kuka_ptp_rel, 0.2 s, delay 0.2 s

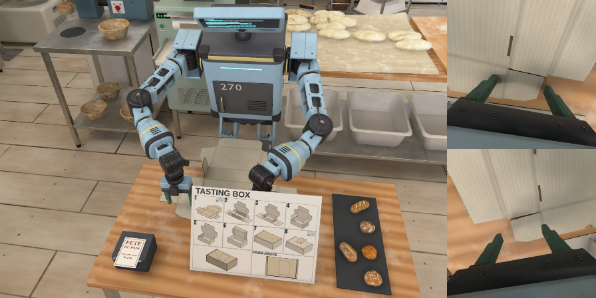R joints 99 27 -97 70 -93 74 -137, 582 -185 50, 0 5 -100, 0 100 5, 80. L joints 86 17 -78 62 66 -85 44, 586 136 17, 0 4 -100, 0 100 4, 96. Torso joints 460. Base. Camera 1544 196 1164, -75 -15 -64, -17 98 -4

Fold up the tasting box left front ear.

R: PTP_REL {A1 -2.19, A2 -2.39, A3 -0.42, A4 -3.03, A5 -0.94, A6 -1.91, A7 -0.30}
L: PTP_REL {A1 -0.01, A2 0.09, A3 0.02, A4 0.12, A5 0.01, A6 0.00, A7 0.02}
L: GRIP(96.7)
